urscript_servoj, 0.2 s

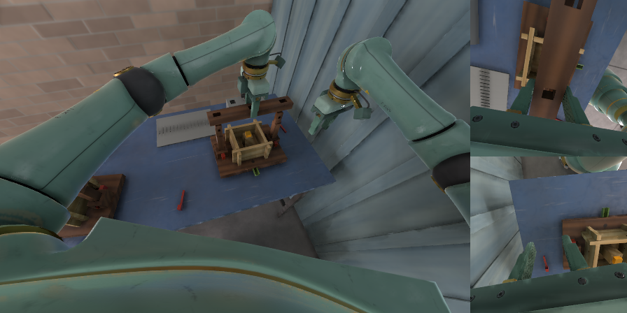R joints 69 31 -56 87 118 -137 64, 522 -201 232, 0 0 -100, -57 82 0, 45. L joints 84 6 -71 64 117 -126 -145, 548 30 255, 0 0 -100, -89 -45 0, 44. Torso joints 389. Base. Camera 119 11 613, 54 9 -84, 17 -99 0
servoj([1.2091, 0.5427, -0.9774, 1.5250, 2.0680, -2.3997, 1.1118]) # right
rq_move(152) # right
servoj([1.4639, 0.1010, -1.2426, 1.1094, 2.0345, -2.1916, -2.5250]) # left
rq_move(153) # left
set_torso([0.389])
set_base([0.000, 0.000, 0.0000])

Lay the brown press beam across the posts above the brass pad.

servoj([1.2088, 0.5432, -0.9771, 1.5258, 2.0684, -2.3994, 1.1119]) # right
servoj([1.4334, 0.0934, -1.2367, 1.0983, 1.9792, -2.1623, -2.5679]) # left
rq_move(181) # left
